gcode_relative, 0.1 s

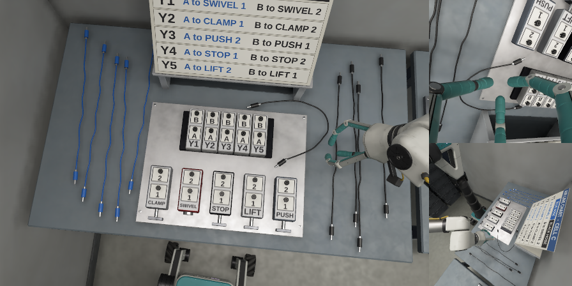R 560 -269 168, 5 35 -94, 10 93 35, 25, tips 0 -19 200, 16 9 200, -16 9 200. Base. Camera 304 -14 1083, 24 4 -97, 16 -99 -1

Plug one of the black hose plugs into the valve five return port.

G91 G1 X0.4 Y0.4 Z-3.6 A0.0 B0.0 C0.0 S24.6
